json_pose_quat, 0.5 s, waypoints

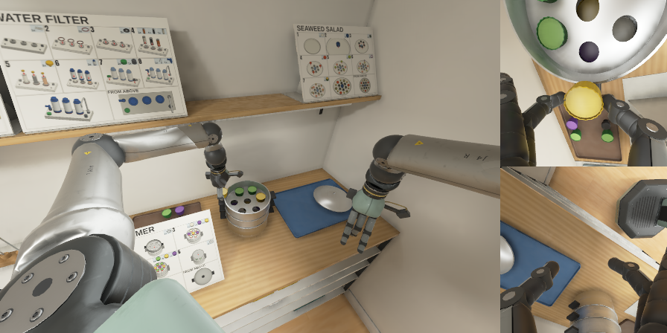R 618 -33 281, 0 0 -100, -100 -5 0, 62, tips 0 -41 145, 23 100 132, 0 39 146, -23 100 132. L 501 475 237, 16 13 -98, -78 -59 -21, 42, tips 0 31 145, 23 -90 139, 0 -29 146, -23 -88 140. Base. Head 36 35. Camera 128 54 771, 66 47 -58, 58 -81 0
{"right": {"position": [0.618, -0.033, 0.281], "rotation": [0.000, -0.724, 0.690, 0.002], "gripper": 0.062, "thumb": [0.000, -0.041, 0.145], "index": [0.023, 0.100, 0.132], "middle": [0.000, 0.039, 0.146], "ring": [-0.023, 0.100, 0.132]}, "left": {"position": [0.501, 0.475, 0.237], "rotation": [0.094, -0.889, 0.446, -0.044], "gripper": 0.042, "thumb": [0.000, 0.031, 0.145], "index": [0.023, -0.090, 0.139], "middle": [0.000, -0.029, 0.146], "ring": [-0.023, -0.088, 0.140]}, "base": [0.000, 0.000, 0.000], "head": [0.621, 0.618]}

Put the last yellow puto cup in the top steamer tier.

{"right": {"rotation": [0.001, -0.723, 0.690, 0.003], "index": [0.023, 0.102, 0.129], "ring": [-0.023, 0.102, 0.129]}, "left": {"position": [0.530, 0.454, 0.218], "rotation": [0.097, -0.907, 0.407, -0.044], "gripper": 0.028, "thumb": [0.000, 0.027, 0.144], "index": [0.023, -0.094, 0.136], "middle": [0.000, -0.023, 0.145], "ring": [-0.023, -0.087, 0.140]}, "head": [0.619, 0.619]}
